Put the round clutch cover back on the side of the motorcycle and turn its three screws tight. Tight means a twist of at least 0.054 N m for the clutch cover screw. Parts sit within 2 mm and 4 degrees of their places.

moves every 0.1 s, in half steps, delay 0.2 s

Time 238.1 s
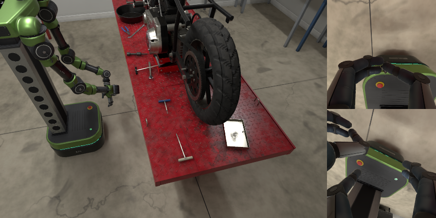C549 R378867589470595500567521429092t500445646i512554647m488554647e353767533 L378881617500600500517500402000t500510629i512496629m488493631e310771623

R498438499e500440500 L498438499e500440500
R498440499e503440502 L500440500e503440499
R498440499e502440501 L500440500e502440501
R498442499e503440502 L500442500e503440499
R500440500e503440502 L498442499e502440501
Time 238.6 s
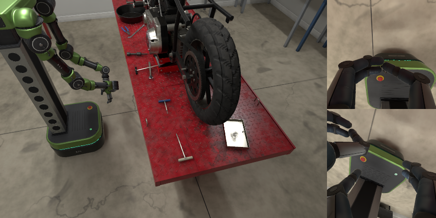C549 R378856589470595500567521429092t500445646i512554647m488554647e353756533 L378870617500600500517500402000t500510629i512496629m488493631e310760623

R500440500e502440501 L498440499e502440501
R500442500e505438503 L498442499e504440500
R498450499e511436509 L498450499e512440502
R498464499e513446510 L500462500e512450502
R498478499e509464508
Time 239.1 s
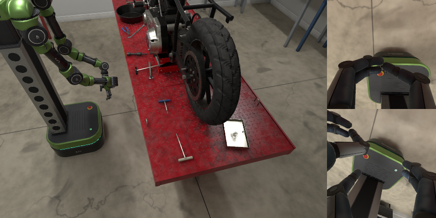C549 R378845589470595500567521429092t500445646i512554647m488554647e353744533 L378859617500600500517500402000t500510629i512496629m488493631e310748623

hold
hold
R500496500
hold
L498498499
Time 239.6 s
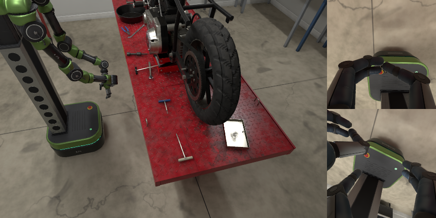C549 R378841589470595500567521429092t500445646i512554647m488554647e354737534 L378856617500600500517500402000t500510629i512496629m488493631e312742624

hold
R501496498 L501494498
R510484499503506504500 L522470498498500499500
R522470501504512505500 L545440498494502499500
R532458504507518508500 L562414500492502498500
R540452506507520508500 L568398501490502497500
R542450503509520509500 L564390504492504498500
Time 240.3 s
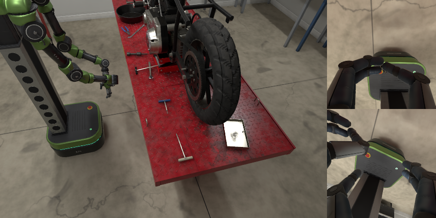C549 R379839590468595502564523427092t500445646i512554647m488554647e354737534 L382851617500600499517499401000t500510629i512496629m488493631e312742623

R543446501509522509500 L557386504492504498500
R543444497509520509500 L551384503494504499500
R544442495509520509500 L544384504496504500500
R545442493509520509500 L540382506497506501500
R543442492510520510500 L535380511498506499500
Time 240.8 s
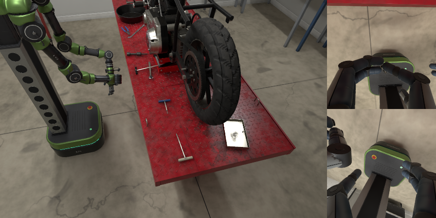C549 R388828590463592513551532420092t500445646i512554647m488554647e355738530 L395828618502600493515493401000t500510629i512496629m488493631e312742624

R543442489510518510500 L529374514500506500500
R541442488510518510500 L522372514502506501500
R538442485509516508500 L512370516503506502500
R538442485509516508500 L506372517504506500500
R538440482509514508500 L504374521505506498500
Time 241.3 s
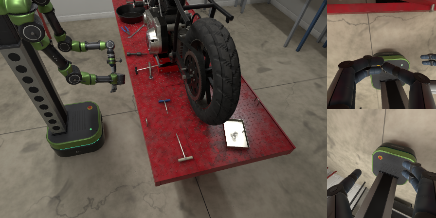C549 R397817589459588523538540417092t500445646i512554647m488554647e356738527 L400804620502600493511493401000t500510629i512496629m488493631e313742624

R536440481509514508500 L508376523507508495500
R533438477509514508500 L520386525507512488500
R530438475509514508500 L536402525507516483500
R529438473509512508500 L555428524505518475500
R527438472510512506500 L572452522503520470500
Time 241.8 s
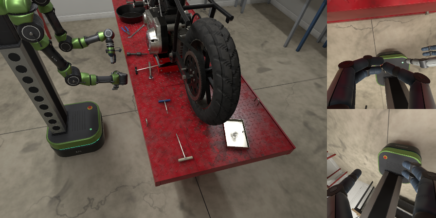C549 R403807586458585532529546416092t500445646i512554647m488554647e356738525 L402784624505600497505496400000t500510629i512496629m488493631e314742624

R527438472510512506500 L582472521502522464500
R526438471510512506500 L589484520500522463500t500498499m500504497
R526436471510510506500 L591488517501522462500
R525436472510510506500 L590490516501522462500
R527438476511510504500 L586492514502522460500
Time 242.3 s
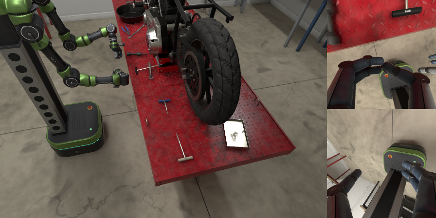C549 R409795581457581541520553417092t500445646i512554647m488554647e355739522 L417776629525597496491498400000t500510629i512496629m488493631e322740627

R526440482511510504500 L582492514504522461500
R530444496513512505500 L576496512504524461500
R533448511517514507500 L565498511503524463500
R534458526517514507500 L552504509500526463500
R531466535517514507500 L541510505497526464500
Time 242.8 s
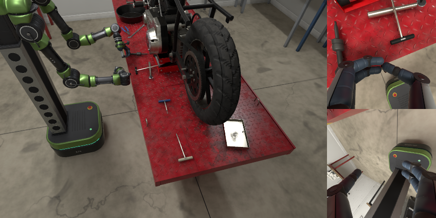C549 R415783578458575551511560421092t500445646i512554647m488554647e356739520 L435775632549587492475505403000t500510629i512496629m488493631e330738630

R524478548515512506500 L529516502497526464500
R519490556513512505500 L521518500497526464500
R518498563511512504500 L514520499497526464500
R516504566509512505500 L511520497498526462500
R515506568509512505500 L507520499498524462500
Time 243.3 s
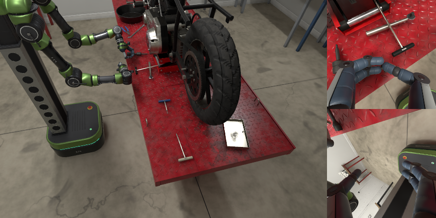C549 R420779586459568561503567426092t500445646i512554647m488554647e359738521 L442777632564574482462510408000t500510629i512496629m488493631e330738631

R512510569508512507500 L504518500498524462500
R510510568506512506500 L503516502498522462500
R509514567506512506500 L502516501499522461500
R506516567503512506500 L499516502499520461500
R503518568503512506500 L495514502500518459500
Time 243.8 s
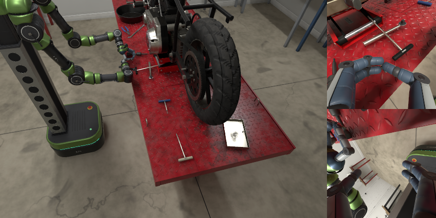C549 R422780599461564567495571430092t500445646i512554647m488554647e362736524 L444780632577557470451520415000t500510628i512496629m488493631e329738632

R503518568503512506500 L492514502500516459500
R501518567502512505500 L489512503500516459500
R504514550 L488510505503514458500
R501508531501506503500 L487510507503512458500
L488506505501508469500
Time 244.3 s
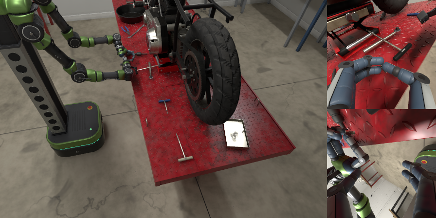C549 R423784613464560571486572432092t500445646i512554647m488554647e366734530 L443783632585533459449535421000t500510628i512496629m488493631e328738633

hold
hold
hold
hold
hold
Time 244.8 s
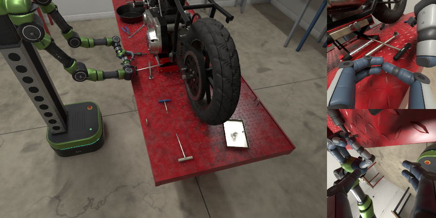C549 R424785615464560572484572432092t500445646i512554647m488554647e366734530 L442784633587521456452542423000t500510628i512496629m488493631e327739634

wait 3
L490504497498502495500
L483510497497504489500
L477514496497506485500
L474514497495508484500
L472514496494508483500
L472516496494508483500
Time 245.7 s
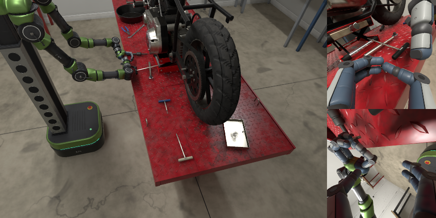C549 R424785615464560572484572432092t500445646i512554647m488554647e366734530 L440785633588517455452544424000t500510628i512496629m488493631e327739634

L480514498
L488514498
L494512499
L497512498
L498508499
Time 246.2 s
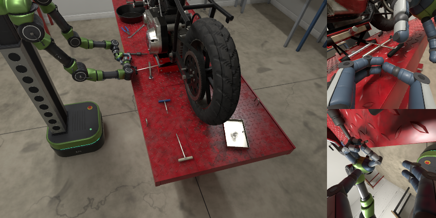C549 R424785615464560572484572432092t500445646i512554647m488554647e366734530 L436788632587507451453546424000t500510628i512496629m488493631e327738635

hold
hold
hold
hold
hold
hold
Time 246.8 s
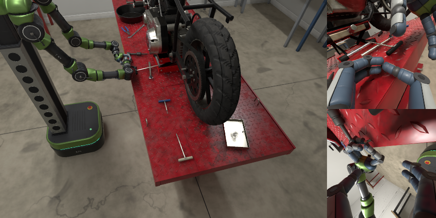C549 R424785615464560572484572432092t500445646i512554647m488554647e366734530 L436789632587507451453546424000t500510628i512496629m488493631e328738636

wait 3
L500500500
L498502499t500499500m500505496
hold
L498502499
hold
L500502500
hold
hold
